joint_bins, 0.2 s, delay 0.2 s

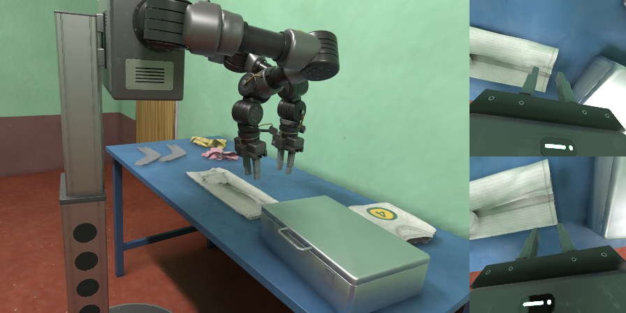R joints 86 10 -122 121 -65 -32 7, 394 -105 154, 20 4 -98, 20 -98 0, 36. L joints 82 -19 -115 48 -68 9 -7, 534 -76 153, 0 0 -100, 20 -98 0, 35. Torso joints 878. Base. Camera -133 -1071 541, 41 86 -29, 91 -41 8

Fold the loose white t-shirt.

128 128 128 128 128 128 128 84 128 128 128 128 128 128 128 82 112 128 128 128
